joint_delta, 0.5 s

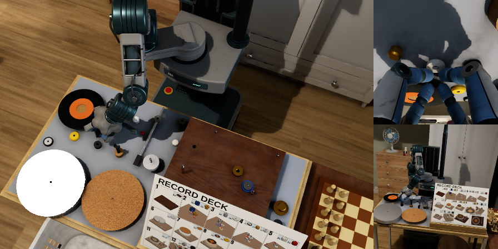R joints 51 -77 28 126 34 32 49, 469 -165 798, 5 -50 -86, 76 -54 36, 17, tips 0 -18 156, 20 0 155, 0 18 155, -17 0 155. Torso joints 528. Base. Camera 907 370 2053, -41 -18 -89, -42 91 1

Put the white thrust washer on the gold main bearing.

R498496490504498503491547t500474502i520500503m500522502r477500503 B500500500
